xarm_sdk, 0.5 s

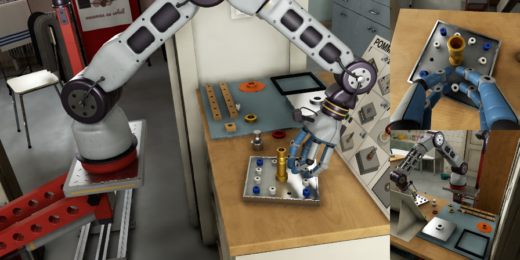R 778 -193 37, -48 -5 -88, -9 100 -1, 5, tips 18 -12 147, 18 9 146, -18 15 147, -18 -15 147. Base. Camera 519 -952 600, 2 87 -48, 99 -8 -11
arm.set_servo_cartesian([777.9, -193.3, 37.1, -179.6, -28.6, -175.0])
arm.set_gripper_position(33)
arm.move_thumb(18.4, -12.0, 146.6)
arm.move_index(18.4, 8.8, 146.4)
arm.move_middle(-18.4, 15.0, 146.5)
arm.move_ring(-18.4, -14.8, 146.6)
base.move(0.0, 0.0, 0.0)

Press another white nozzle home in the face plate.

arm.set_servo_cartesian([777.9, -192.8, 53.6, -179.6, -28.6, -174.9])
arm.set_gripper_position(141)
arm.move_thumb(18.3, -18.1, 146.2)
arm.move_index(18.4, 18.4, 146.1)
arm.move_middle(-18.4, 19.2, 146.5)
arm.move_ring(-18.4, -18.5, 146.5)
base.move(0.0, 0.1, 0.0)
